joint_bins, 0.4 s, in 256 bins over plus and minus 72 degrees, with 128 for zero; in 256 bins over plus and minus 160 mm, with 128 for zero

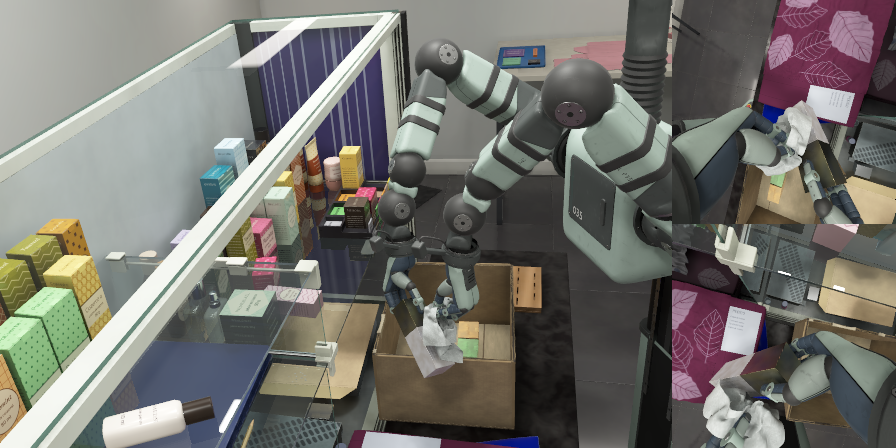R joints 132 13 31 110 19 -22 65, 447 -47 340, -27 71 -65, 41 -52 -75, 36, tips 13 14 105, 18 61 106, 4 63 105, -10 58 102. L joints 145 -5 42 119 25 -23 154, 417 3 372, 47 -48 -74, 41 -62 67, 0, tips 8 -38 103, 18 -40 105, 3 -44 108, -10 -38 102. Torso joints 824. Base. Camera 702 966 1093, -11 -88 -46, -98 19 -11

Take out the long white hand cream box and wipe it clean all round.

128 128 128 128 128 128 128 66 129 128 127 128 128 128 127 127 127 128 128 128 127 127 127 127 128 129 128 0 128 128 128 128 128 128 128 128 128 128 128 128 128 128 128 128
